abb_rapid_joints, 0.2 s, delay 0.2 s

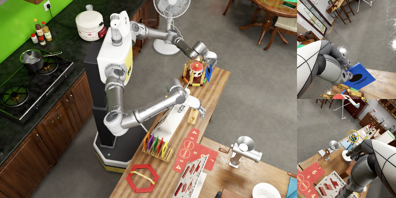R joints 70 96 -41 101 -88 79 -153, 560 -399 642, -1 0 -100, 100 0 -1, 104, tips 9 -10 133, 25 112 135, 7 113 135, -11 113 131. L joints 46 40 -41 108 25 -100 74, 701 238 371, 3 1 -100, -91 -41 -3, 0, tips 17 -43 134, 26 -59 136, 7 -59 135, -11 -47 60. Torso joints 933. Base. Camera 455 -1284 1898, -9 59 -80, 99 16 1
T_ROB_R: MoveAbsJ [70.2,95.9,-41.4,101.2,-88.0,79.0,-153.0], vmax, fine, tool0;
T_ROB_R: g_MoveTo 103.7;
T_ROB_R: Set_thumb [8.8,-9.9,133.1];
T_ROB_R: Set_index [24.9,112.3,134.9];
T_ROB_R: Set_middle [6.5,112.5,135.3];
T_ROB_R: Set_ring [-11.4,113.1,131.3];
T_ROB_L: MoveAbsJ [46.4,40.4,-41.2,107.8,24.6,-100.5,74.2], vmax, fine, tool0;
T_ROB_L: g_MoveTo 0.0;
T_ROB_L: Set_thumb [17.3,-42.7,134.1];
T_ROB_L: Set_index [25.6,-58.5,135.5];
T_ROB_L: Set_middle [7.2,-58.9,134.7];
T_ROB_L: Set_ring [-10.8,-46.9,60.0];
Set_torso [932.8];
Set_base [0.0,0.0,0.0];

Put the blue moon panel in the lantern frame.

T_ROB_R: MoveAbsJ [69.9,96.1,-41.4,101.1,-87.9,78.7,-153.2], vmax, fine, tool0;
T_ROB_L: MoveAbsJ [46.5,40.3,-41.3,107.7,24.4,-100.6,74.3], vmax, fine, tool0;
T_ROB_L: Set_thumb [19.0,-58.9,128.0];
T_ROB_L: Set_index [23.7,-49.8,132.0];
T_ROB_L: Set_middle [6.4,-52.4,131.3];
T_ROB_L: Set_ring [-10.7,-46.3,60.2];
Set_base [11.9,39.1,8.8];
